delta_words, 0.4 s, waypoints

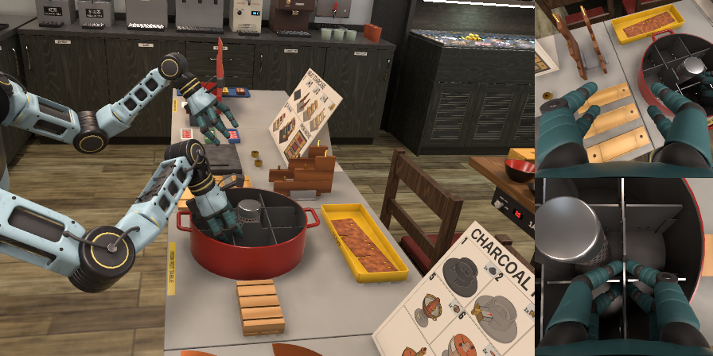R -43 599 925, 48 88 5, 16 -4 -99, 0, tips 18 -8 131, 19 9 131, -19 8 131, -19 -8 131. L -84 449 1197, 66 75 -12, -19 0 -98, 69, tips 19 43 131, 19 -43 131, -19 -43 131, -19 43 131. Base. Camera 668, 3 44 90, 100 -7 0

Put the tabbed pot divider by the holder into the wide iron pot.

R right 1 up 50 away 1 tipaway 0 open 17t500491500i500508499m500508500r500491500 L right 0 open 1t500500500i500499500m500500500r500500500 B500500500
